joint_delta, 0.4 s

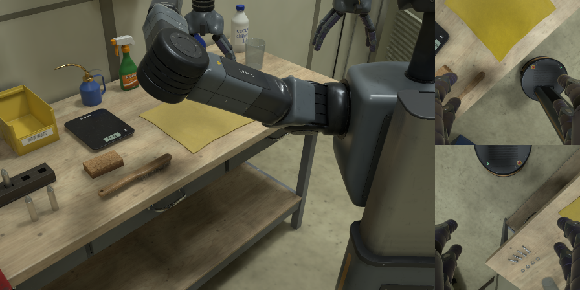R joints 119 26 -88 103 118 -98 -11, 534 33 1221, 0 0 -100, 0 100 0, 151, tips 22 -87 176, 22 87 176, -22 87 176, -22 -87 176. L joints 47 130 -34 115 -58 95 -90, 354 478 1208, 0 0 -100, 0 -100 0, 151, tips 22 88 176, 22 -88 176, -22 -88 176, -22 88 176. Torso joints 643. Camera -773 425 1755, 81 1 -59, 2 -100 1

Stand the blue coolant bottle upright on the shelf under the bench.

R499498500498500500499500 L483490502492494478535500
